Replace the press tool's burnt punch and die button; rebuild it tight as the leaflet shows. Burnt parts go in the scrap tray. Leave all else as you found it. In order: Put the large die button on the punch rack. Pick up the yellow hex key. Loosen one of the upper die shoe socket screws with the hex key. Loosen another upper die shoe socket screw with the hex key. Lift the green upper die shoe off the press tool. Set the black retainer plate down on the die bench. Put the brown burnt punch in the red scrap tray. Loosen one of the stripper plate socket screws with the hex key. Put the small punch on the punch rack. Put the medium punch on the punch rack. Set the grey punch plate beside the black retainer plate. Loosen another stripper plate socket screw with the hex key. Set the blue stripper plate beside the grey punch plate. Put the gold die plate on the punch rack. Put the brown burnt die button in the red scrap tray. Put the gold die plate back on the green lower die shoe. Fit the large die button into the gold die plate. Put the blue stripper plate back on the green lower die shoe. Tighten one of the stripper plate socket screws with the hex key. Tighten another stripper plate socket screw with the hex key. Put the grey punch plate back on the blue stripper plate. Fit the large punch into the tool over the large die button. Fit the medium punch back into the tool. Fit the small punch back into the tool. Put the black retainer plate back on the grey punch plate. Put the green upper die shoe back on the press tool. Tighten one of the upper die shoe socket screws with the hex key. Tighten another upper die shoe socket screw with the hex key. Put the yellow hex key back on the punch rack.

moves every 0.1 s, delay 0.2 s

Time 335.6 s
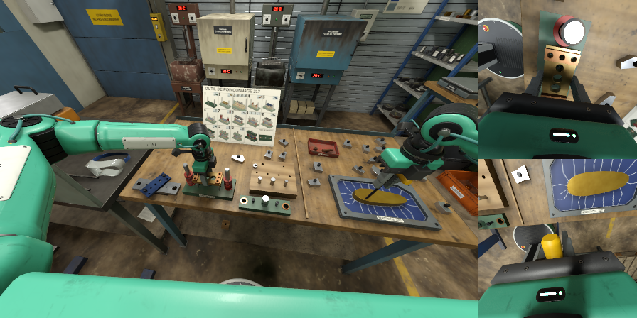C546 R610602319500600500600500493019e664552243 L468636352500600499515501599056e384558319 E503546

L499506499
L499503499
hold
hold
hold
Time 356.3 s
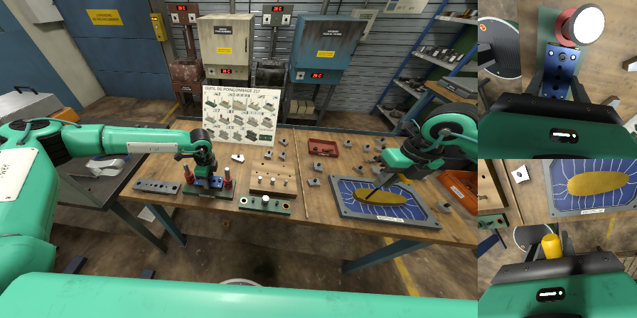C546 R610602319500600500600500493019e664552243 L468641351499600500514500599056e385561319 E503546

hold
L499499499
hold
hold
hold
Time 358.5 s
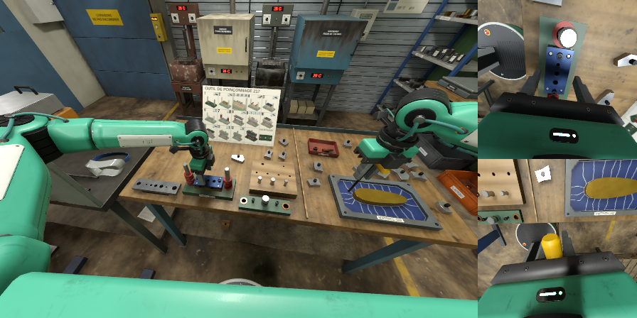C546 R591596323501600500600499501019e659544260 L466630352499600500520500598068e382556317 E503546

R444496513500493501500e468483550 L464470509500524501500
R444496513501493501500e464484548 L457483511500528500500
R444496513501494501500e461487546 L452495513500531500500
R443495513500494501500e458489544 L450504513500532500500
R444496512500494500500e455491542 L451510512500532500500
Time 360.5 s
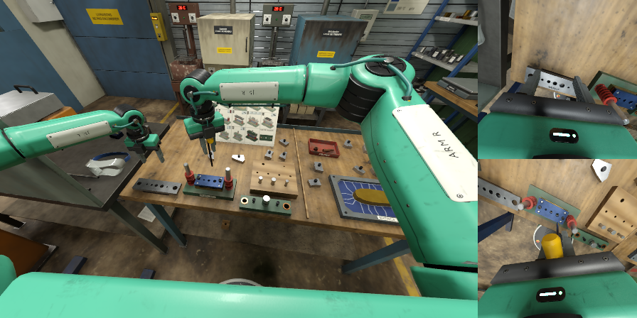C546 R475598352500600500589500546019e563534326 L408628367500600500600500503068e358556291 E503546

R480529505502498500500
R492520502
R500510501
R502503499500500501500
R502500499
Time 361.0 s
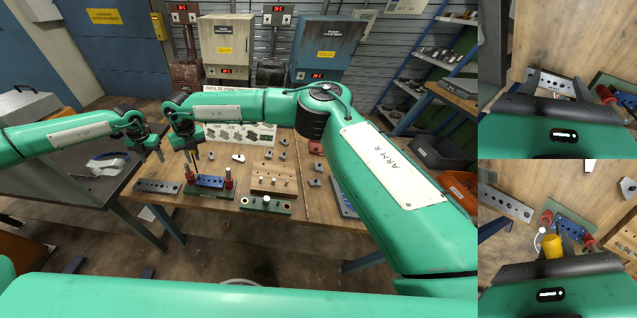C546 R459613356501600500586499551019e547545326 L408628367500600500600500503068e358556291 E503546

hold
hold
hold
hold
hold
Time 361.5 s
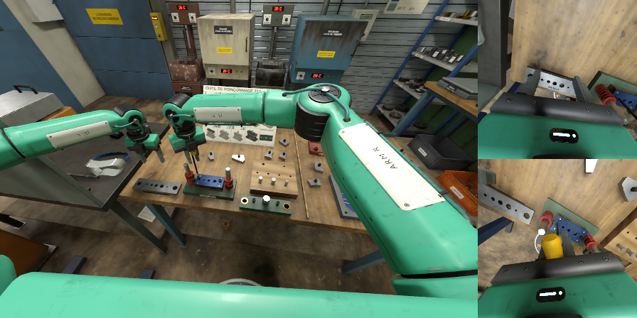C546 R459614356500600500586500551019e547545326 L408627367500600499600500503068e358556291 E503546

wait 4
R503499498 L502498499
L503498499
hold
hold
hold
R502502493
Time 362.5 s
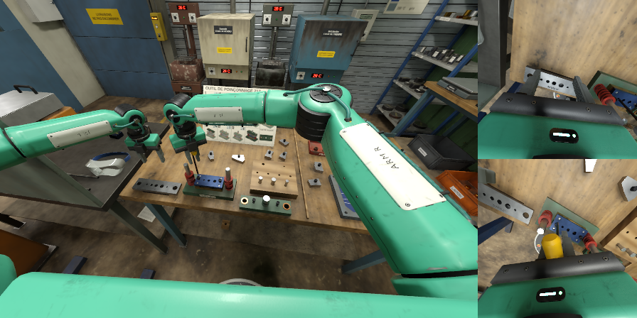C546 R460614356500600500586500551019e547545327 L409627367500600500600500503068e358556291 E503546

R503505488500499500500
R503507491
R502507496
R501504499
hold
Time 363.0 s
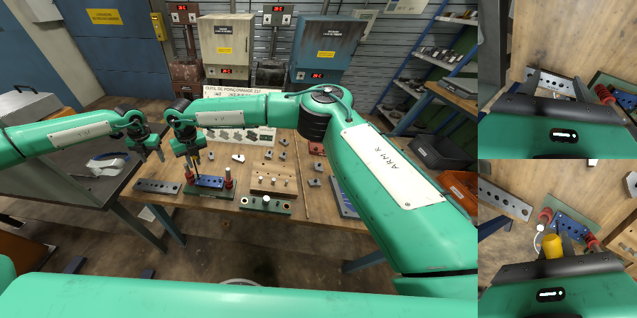C546 R460617354500600500585500552019e548546327 L408627367500600500600500503068e358556291 E503546

hold
R501502499
R501500499500503500500
R501500499500517499500
R501500499500533499500e496494498
R500501499500541500500
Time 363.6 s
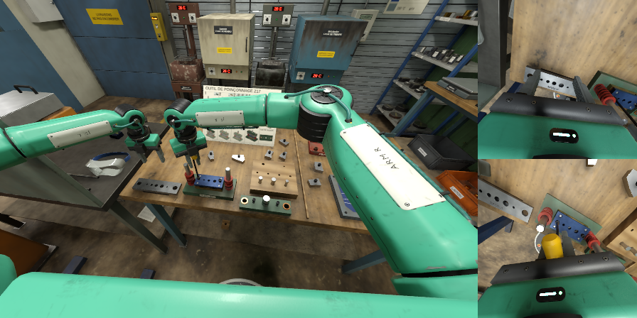C546 R460617354500600500588500548019e548546327 L408627367500600499600500503068e358556292 E503546

R500501499500543500500
R500501500500543500500
R500500500500543500500
R501499500501542500500
R501499500501540500500
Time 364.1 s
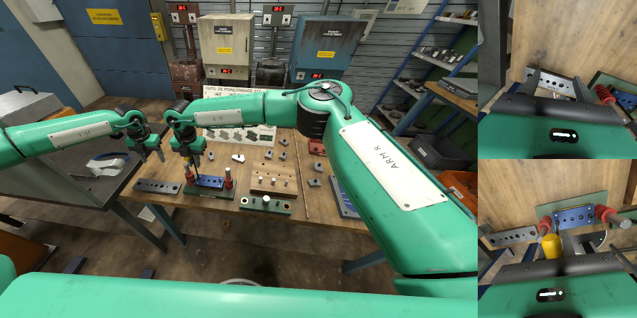C546 R460617354501600499597499475019e547543326 L408628367500600499600500503068e358556291 E503546

R501500500501532500500
R501501500501523500500
R501502500501512500500
hold
hold
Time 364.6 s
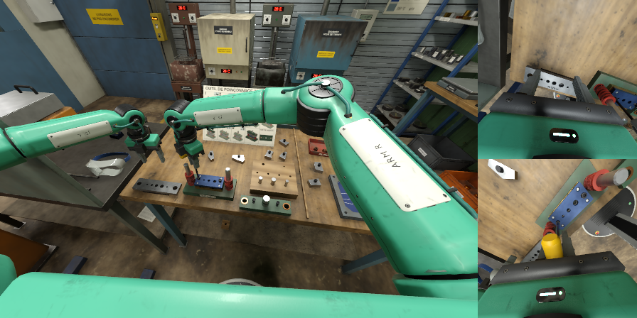C546 R460618354500600500567500426019e546541326 L408627367500600500600500503068e358556292 E503546

R502501499500523500500e496497499
R502501499500545499500
R502502498500554499500
R502502498500555499500
R502502498500556499500
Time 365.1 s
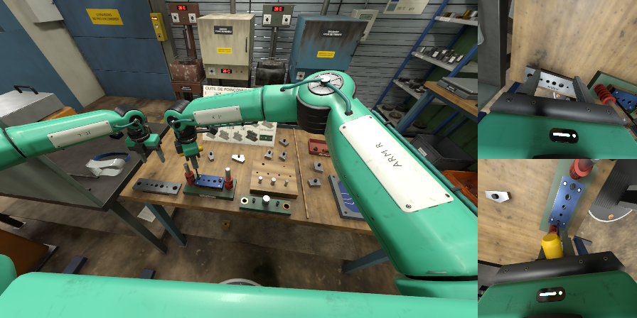C546 R460618354500600500529500404019e545539325 L408627367500600499600500503068e358556292 E503546

R501502498500556499500e492491496
R501502498500555499500
R501502498500555499500
R501502499500556500500
R501502499500556500500
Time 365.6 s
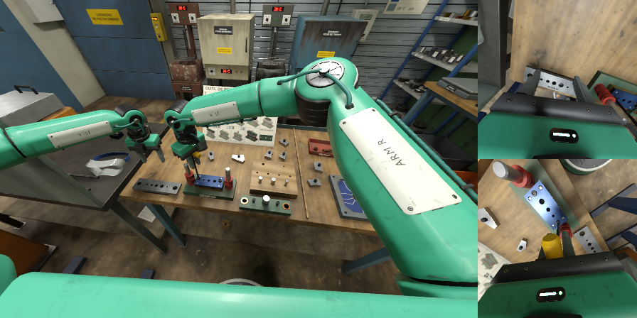C546 R460618354501600500433500425019e543534324 L408627367500600500600500503068e358556292 E503546

R501502499501556499500 L501499499
R501502499501556499500e495498498
R501502499501555499500
R502502500501551500500e499503501
R502502500501533500500
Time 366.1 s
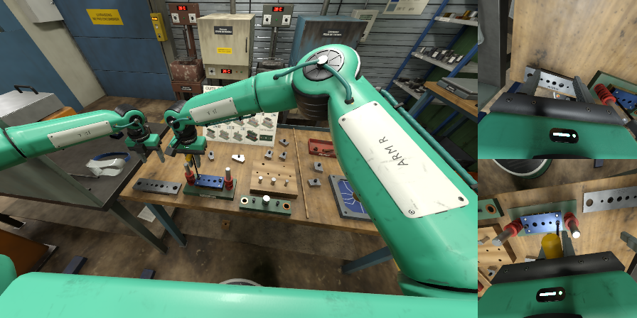C546 R460617354500600500402500519019e541529322 L408627367500600500600500503068e358556292 E503546

hold
R501502500501502499500
R501502500501500499500
hold
R502501500501498500500
